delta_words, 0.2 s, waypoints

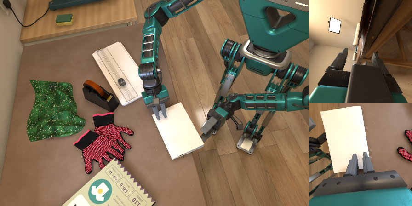R -51 848 466, 15 92 -37, -93 1 -37, 18. L 119 899 395, -70 0 -71, 0 100 0, 76. Camera 907, -8 85 52, 100 9 0

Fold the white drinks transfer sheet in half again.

R left 8 down 5 away 22 tipnear 15 tipright 6 L left 1 near 1 tipaway 0
